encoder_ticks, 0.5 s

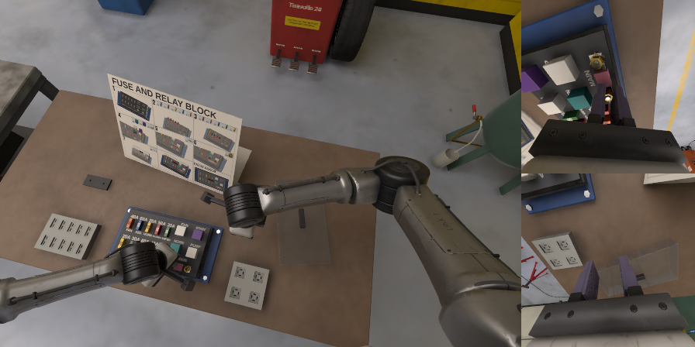R joints 50 19 -86 114 52 -95 25, 338 -1 1003, 0 0 -100, 91 -41 0, 35. L joints 52 56 -107 124 42 -66 -57, 277 242 919, -1 -1 -100, -65 76 0, 12. Torso joints 537. Base. Head -11 69. Camera 215 -11 1660, 36 -7 -93, -20 -98 0
2622,2264,1065,3340,2639,962,2338,35,2640,2683,834,3461,2525,1292,1395,12,537,0,0,2048,1920,2830

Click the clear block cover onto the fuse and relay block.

2623,2265,1066,3341,2640,961,2338,35,2787,2640,648,3461,2521,1362,717,0,536,0,0,2048,1919,2830
